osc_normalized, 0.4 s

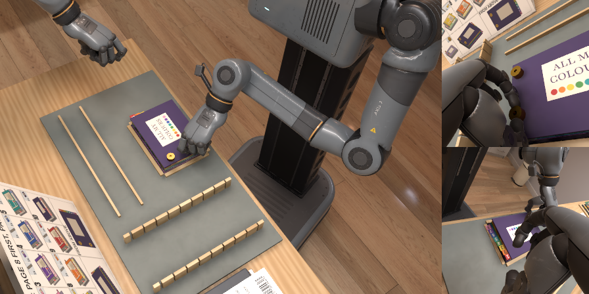R 378 -366 175, 0 0 -100, -31 95 0, 18, tips 17 22 108, 26 70 109, 6 44 75, -13 40 66. L 360 -80 44, 2 0 -100, -100 -6 -2, 6, tips 18 -28 108, 25 -57 109, 6 -45 64, -13 -42 57. Camera 903 357 1091, -47 -31 -83, -63 77 6

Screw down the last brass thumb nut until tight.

[0.000, 0.000, 0.000, 0.000, 0.000, 0.000, 0.63, 0.000, 0.000, 0.000, 0.000, 0.000, 0.000, 0.000, 0.000, 0.000, 0.000, 0.000, 0.000, 0.003, -0.005, -0.001, -0.001, -0.009, -0.411, 1.00, 0.000, 0.000, 0.000, 0.000, 0.000, 0.000, 0.000, 0.000, 0.000, 0.000, 0.000, 0.000]
